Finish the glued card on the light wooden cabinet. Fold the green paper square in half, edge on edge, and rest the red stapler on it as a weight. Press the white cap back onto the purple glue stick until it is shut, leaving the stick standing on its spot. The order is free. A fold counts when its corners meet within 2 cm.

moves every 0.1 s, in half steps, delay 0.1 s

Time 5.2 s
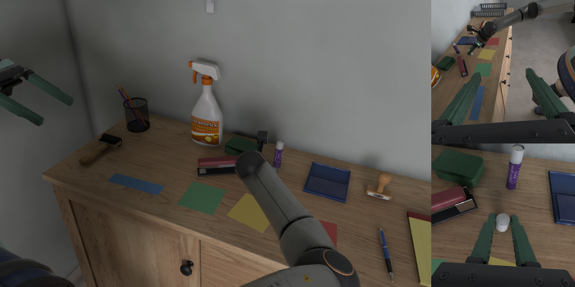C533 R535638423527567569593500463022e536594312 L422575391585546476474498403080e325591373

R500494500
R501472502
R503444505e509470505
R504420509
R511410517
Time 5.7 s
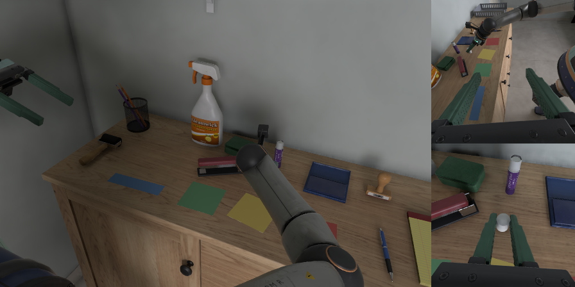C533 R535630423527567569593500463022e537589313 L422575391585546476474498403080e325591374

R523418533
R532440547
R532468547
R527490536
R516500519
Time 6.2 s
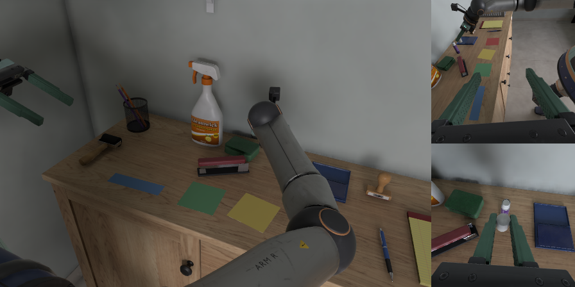C533 R542614433527567569593500463022e532581322 L422575391585546476474498403080e325591374

hold
hold
hold
hold
R502500504
R511502522
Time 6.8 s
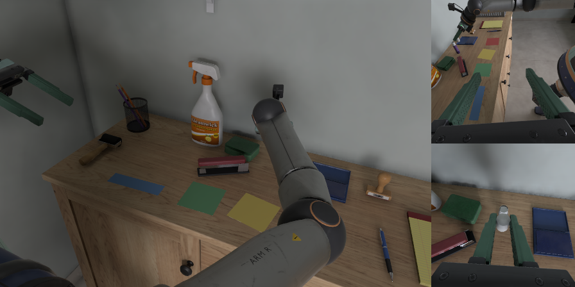C533 R543614435528567569593500463022e531581322 L422575391585546476474498403080e325591374

R516504541
R518508545
R517508539
R510504524
R502502508
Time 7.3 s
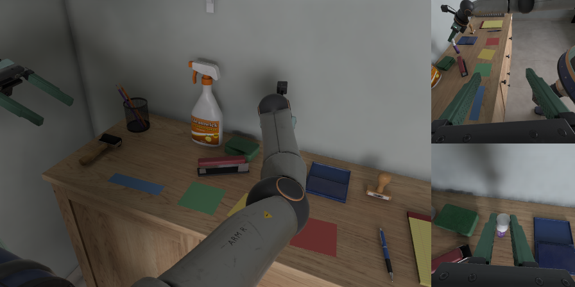C533 R547616445528567569593500463022e520579332 L422575391585546476474498403080e325591374

hold
hold
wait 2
R500506500
R500510500
R500512500
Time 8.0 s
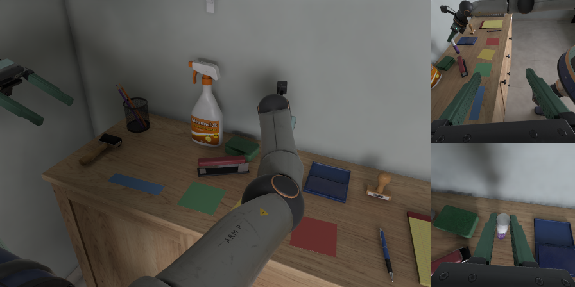C533 R547617445528567569593500463022e520579332 L422575391585546476474498403080e325591374

R500510500
R500510500
R500512500
R499512498
R499510498
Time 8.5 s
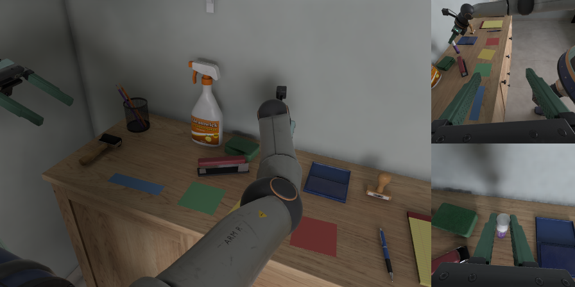C533 R547620444528567569593500463022e520581332 L422575391585546476474498403080e325591374

R502510499
R500512500
R500514500
R500518500498500501500
R501502502500500500500
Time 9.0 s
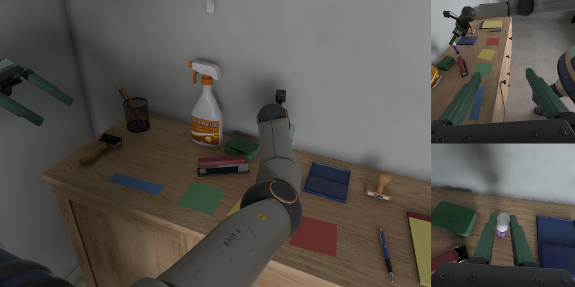C533 R548621444528566570593500463022e520581332 L422574391585546476474498403080e325591374

R500502500498500501500
hold
hold
hold
hold
R500502500500500500540
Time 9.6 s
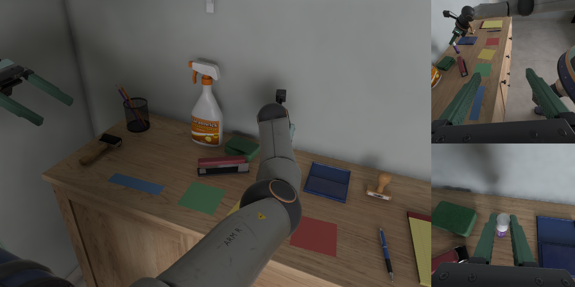C533 R548621445528567569593500463022e520581332 L422575391585546476474498403080e325591374

R499502498498500501540
R500500500498500501540
R498496501500500500540
R500498500500500500536
hold
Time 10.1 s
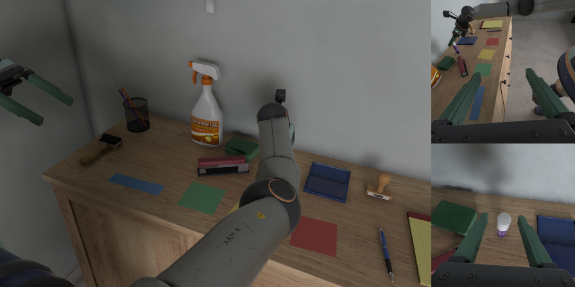C533 R547621444528567569593499463062e520581333 L422575391585546476474498403080e325591374

hold
hold
hold
hold
R500496500
R497472499500498500500
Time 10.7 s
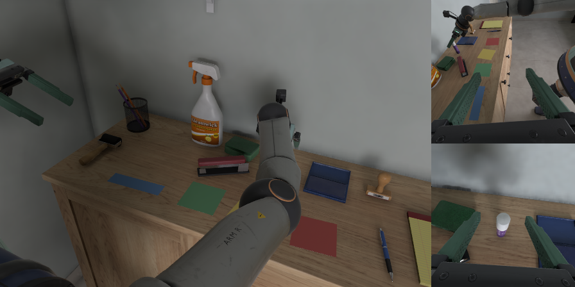C533 R547620444527567569593500463080e520581333 L422575391585546476474498404080e325591374

R492442497500494500500
R479440488497484499500
R462462481495472498500
R454482476494464496500
R452490475492462497500
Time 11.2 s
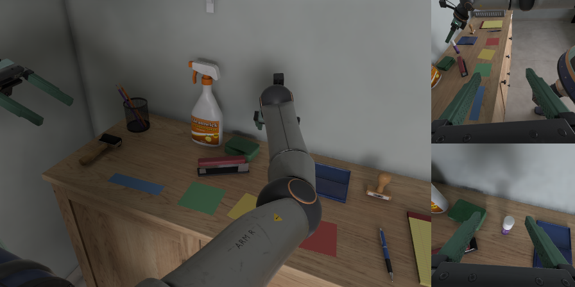C533 R540610440516569571598497481080e527578327 L422575391585546476474498404080e325591374

R451492473492464497500
R449494474493464499500
R451498473493462499500
R451500473492462497500
R452502470492464497500
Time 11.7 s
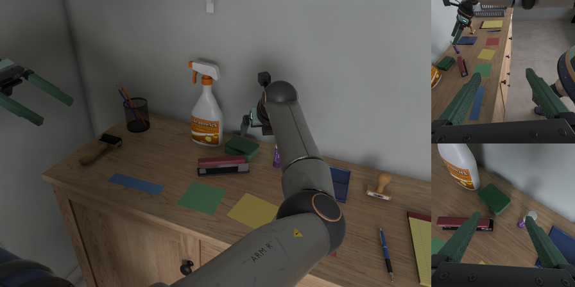C533 R527609433494574567599494516080e532578323 L422575391585546476474498404080e325591374

R452504470492464497500
R452508470492462497500
R450510471493462499500
R452514470493464499500
R453518468492464497500
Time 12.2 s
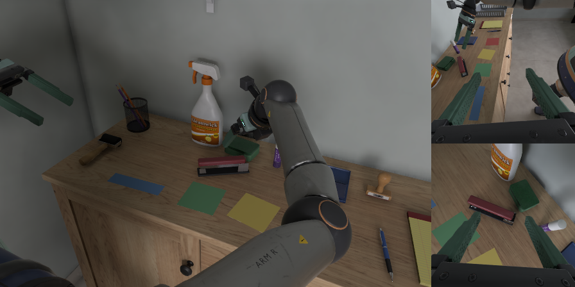C533 R514611425475579556587494548080e533580321 L422575391585546476474498404080e325591374

R453522468492464497500
R451524468492464497500
R454526469492464497500
R453530468492462497500
R455532467493462499500
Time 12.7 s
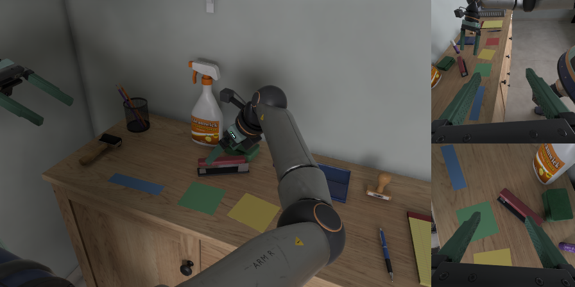C533 R501618416461584539566496575080e531582323 L422575391585546476474498404080e325591374

R455532467493464499500
R455532467492464497500
R455534469492466497500
R469540478495474498500
R485546487497486499500
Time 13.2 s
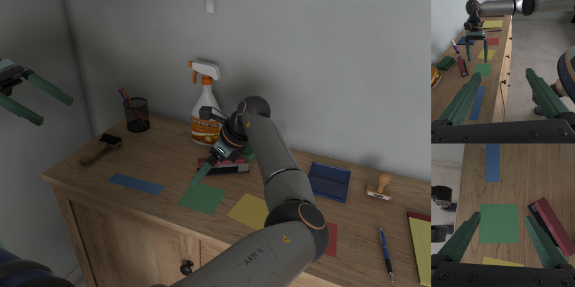C533 R490627408454586520539500592080e527586325 L422575391585546476474498404080e325591374

R493532495
R499512498
hold
hold
R505522502499498498500
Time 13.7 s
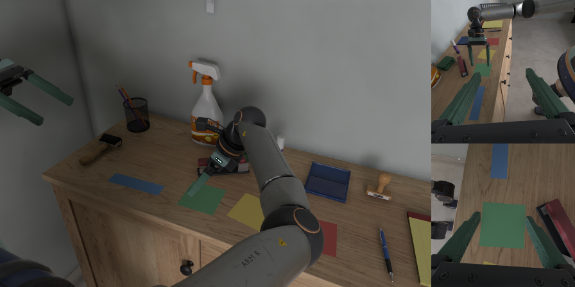C533 R490632407453586518537500593080e527587325 L422575391585546476474498403080e325591374

R509542500
R509546500
R507538501
R502530499
R500522500502500499500
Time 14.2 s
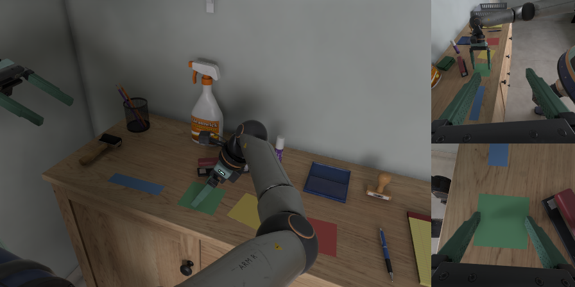C533 R491642407453587518536500593080e525591325 L422575391585546476474498403080e325591374

hold
hold
hold
R499512498498500501490
R499512498498500501490
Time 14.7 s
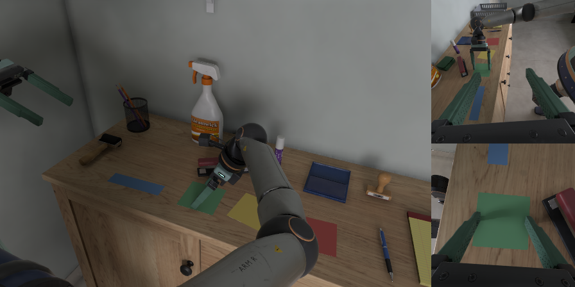C533 R491642407453586519536499593076e526592325 L422575391585546476474498403080e325591373

R501514497497500499490
R501514497497500499490
R501512497497500499490
R501512497497500499490
R501514497497500499490
R500514496497500499490
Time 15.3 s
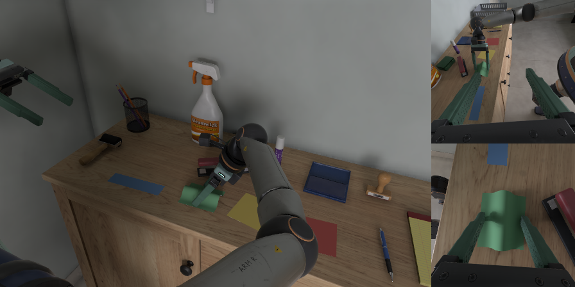C533 R491642407453586519536499593059e525592325 L422575391585546476474498403080e325591374

R500512496497500499490
R501512497497500499493
R501514497
R501514497497500499503
hold
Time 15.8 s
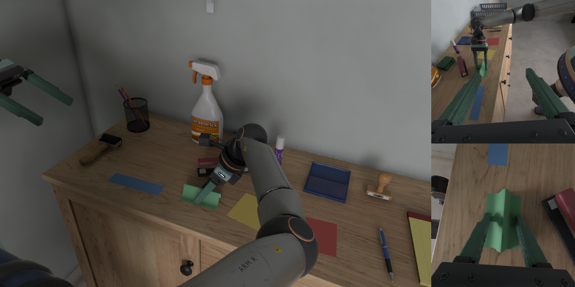C533 R491642407453586519536499593044e525592325 L422574391585546476474498403080e325591374

hold
hold
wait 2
R502492499497500499490
R501484497497500499490
R498482501500500500490
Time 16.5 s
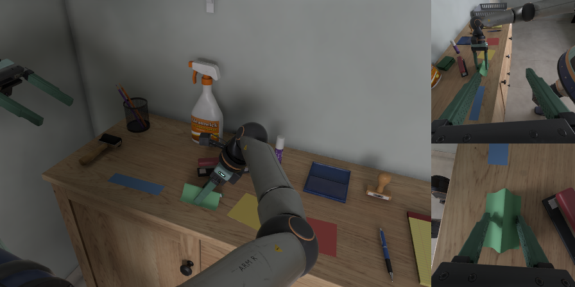C533 R491640407453587518536500593037e526591325 L422575391585546476474498403080e325591374

R499490498500500500490
R500496500500500500490
R500498500502500499490
R500498500508496498490
R501498502518494496491
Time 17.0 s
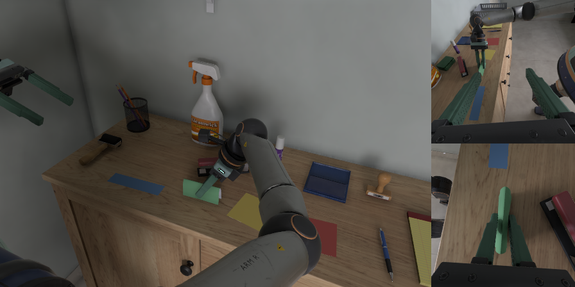C533 R491639407454586520535497594016e527591324 L422575391585546476474498404080e325591374

R499496503526492494492
R500494500532488493500
R501496502534488492495
R501498502534488492500
R501498502536488491500
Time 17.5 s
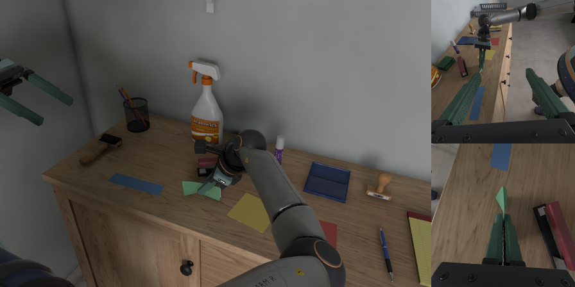C533 R491638407456581539524469592002e534595314 L422575391585546476474498404080e325591374

R501498502537488493500
R501500502535488494500
R501502502535488494500
R501502502536488491500
R501502502536488491500
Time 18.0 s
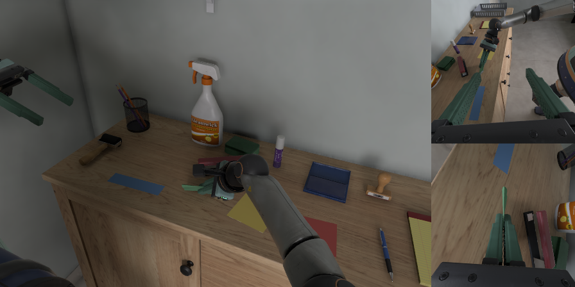C533 R491638408455567559511438578002e538601303 L422575391585546476474498404080e325591374

R501504502535488494500
R501506502533488495500
R503504501527490496500
R500502500520494495500
R500502500510496497500
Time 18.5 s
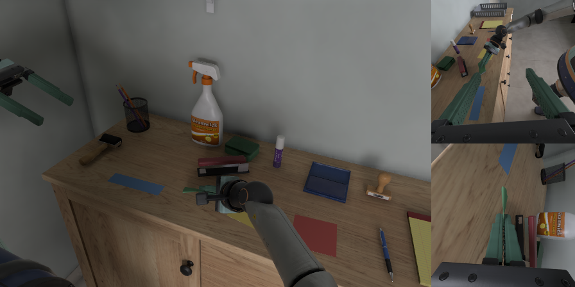C533 R491638408452552571501420559002e538606296 L422575391585546476474498404080e325591374

hold
R500500500500500500500
hold
hold
R501492506501500502540
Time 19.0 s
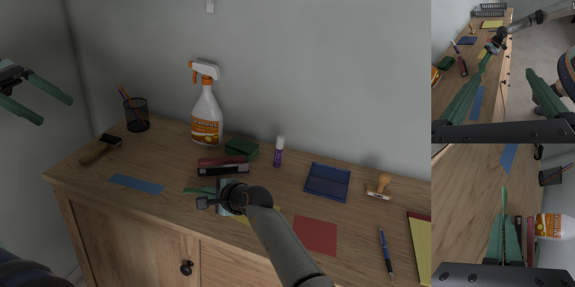C533 R491639408452551571500419558002e538606296 L422575391585546476474498404080e325591374

R500482513503500501540
R499480516503500501540
R500482513501500502540
R501486511500500500540
R500486509
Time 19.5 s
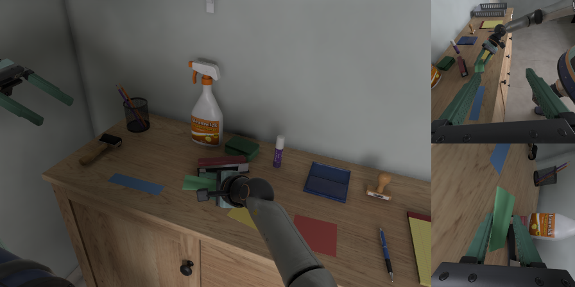C533 R491634411451549572501418557044e537605299 L422575391585546476474498403080e325591374

R500486509
R500488509498500501500
R500494500494500501500
R499498489489502501500
R501502484487500500500
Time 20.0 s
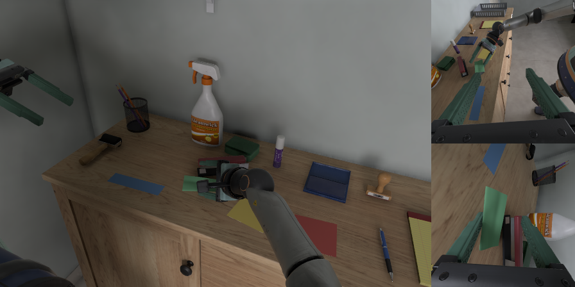C533 R491632412451552570502421561066e538603300 L422575391585546476474498403080e325591374

R500502482485500501500
R500502482483500502500
R498500483485500501500
R497502477485500501500
R497500468487500500500
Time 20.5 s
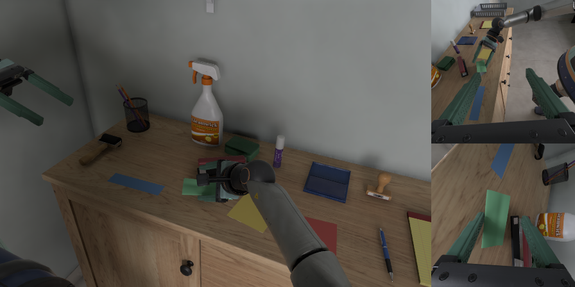C533 R491632407451562562502430571066e539600301 L422575391585546476474498403080e325591374

R499494458491498500500
R499490453
R498480461
R498470474500500500500
R499478489
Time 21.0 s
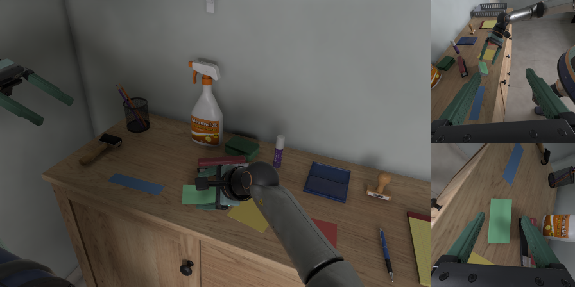C533 R490628396451564559502433574066e543597294 L422575391585546476474498404080e325591374

hold
hold
R510474484 L529516514501496502472
R523448464 L559532529500492504500
R540444440 L578542540501490506500
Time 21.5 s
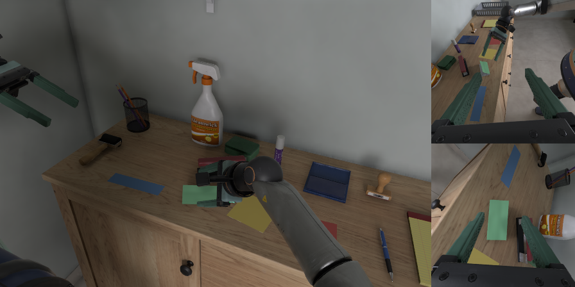C533 R493622392451564559502433574066e546594290 L428578394585548478476497403068e330593377

R549450424 L585548545501488506500
R554454415 L589550545501488506500
R553458418 L590550547502488508500
R542466432 L591550549504486507500
R530476452 L588550548503486505500
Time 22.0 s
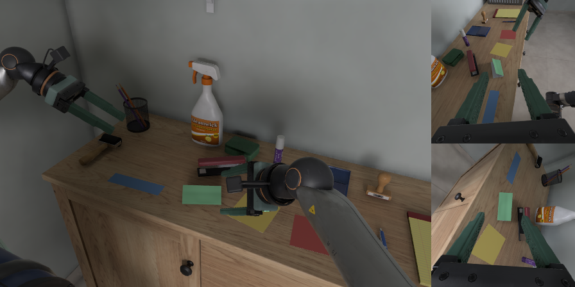C533 R506610372451564559502433574066e550583268 L452591406583554487486497401052e348597386

R514486475 L588550548501486506500
R505496493 L588550548502486508500
L590550547502486508500
L590550547503486505500
L588550548503488505500
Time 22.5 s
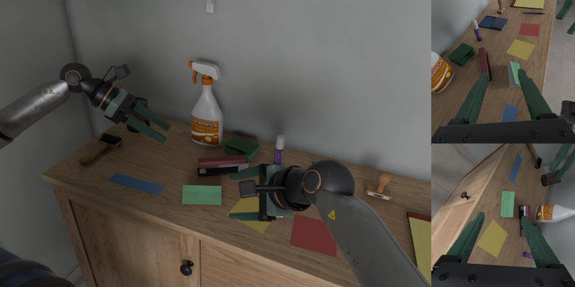C533 R508608369451564559502433574066e550582264 L476605418581559497498498400052e370598390

L588552548501488506500
L588550548502486508500
L588550548504486507500
L582548544503488505500
L576550541503488505500
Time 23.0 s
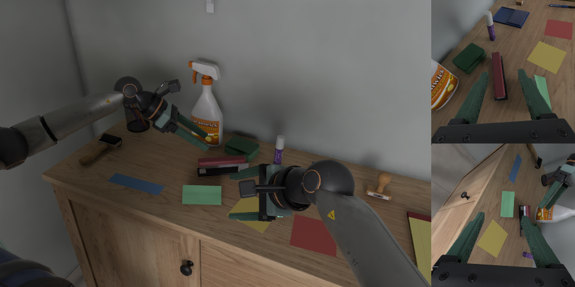C533 R508608369451564559502433575066e550582264 L500618430577564506508499400052e396593388

L553548530502490504500
L528550515501494502500
L509536509
hold
L501502502
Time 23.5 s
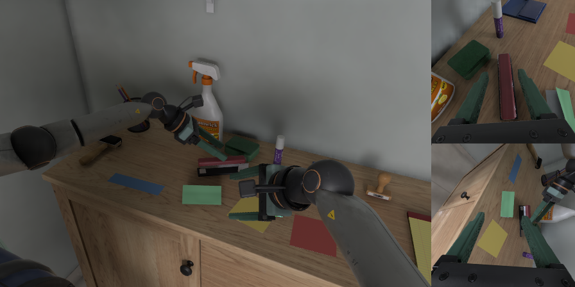C533 R508608369451564559502433574066e550582264 L508628435575565509512500401052e408590383

hold
hold
L502504499
L504506498
L505508497
L504510496
